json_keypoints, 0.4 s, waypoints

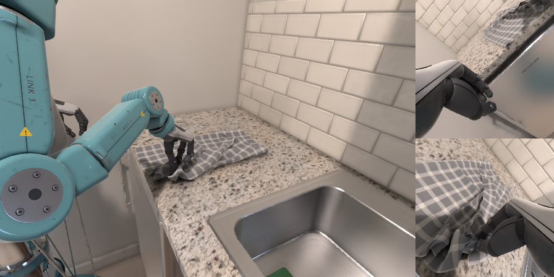R 249 -392 965, -3 3 -100, 84 -54 -4, 0, tips 13 34 125, 21 47 124, 5 50 125. L 308 31 956, 12 -13 -98, -66 73 -18, 10, tips 15 -34 124, 21 -59 125, 4 -60 125. Camera -243 -619 1324, 85 25 -46, 30 -95 5
{"right": {"points": [252.8, -395.0, 1085.2, 240.6, -386.5, 965.7, 257.4, -397.3, 964.9], "thumb": [12.7, 34.0, 125.3], "index": [21.1, 46.8, 124.5], "middle": [4.6, 50.0, 125.1]}, "left": {"points": [293.7, 47.2, 1073.8, 297.9, 42.2, 953.0, 317.6, 20.4, 958.3], "thumb": [15.1, -34.4, 124.2], "index": [20.8, -58.9, 125.4], "middle": [4.2, -59.5, 124.9]}}

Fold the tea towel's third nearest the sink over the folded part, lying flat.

{"right": {"points": [219.8, -430.5, 1073.9, 207.6, -422.3, 954.4, 224.4, -433.1, 953.6], "thumb": [18.8, 68.9, 109.4], "index": [18.4, 28.4, 115.3], "middle": [5.3, 40.6, 120.3]}, "left": {"points": [294.1, 46.8, 1074.0, 298.0, 42.2, 953.3, 318.1, 20.5, 958.4], "thumb": [15.2, -34.5, 124.2], "index": [21.0, -58.7, 125.2], "middle": [4.3, -59.7, 125.0]}}
